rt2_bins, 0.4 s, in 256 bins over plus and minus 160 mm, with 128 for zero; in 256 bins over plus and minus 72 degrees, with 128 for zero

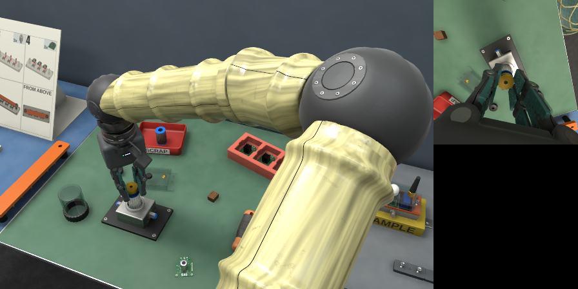R 734 -80 931, 0 1 -100, -55 84 0, 24. Camera 156 -339 1613, 72 9 -68, 12 -99 -1

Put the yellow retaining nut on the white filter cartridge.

0 128 128 129 128 128 43 255
